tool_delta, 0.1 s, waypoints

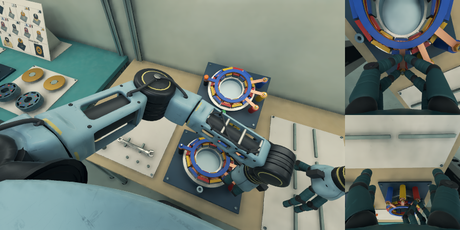R 379 545 98, -24 97 10, -38 0 -92, 112, tips 19 -66 132, 19 66 131, -19 66 131, -19 -66 131. L 204 565 117, -5 100 7, 78 0 62, 1, tips 19 10 130, 19 -7 129, -19 -12 130, -19 12 130. Base. Camera 1532, 0 83 55, 100 0 0

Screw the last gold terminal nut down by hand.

R499500500501501500500t500500500i500500500m500500500r500499500 L499506501497500535499i500500500m500504499r500496499 B500500500
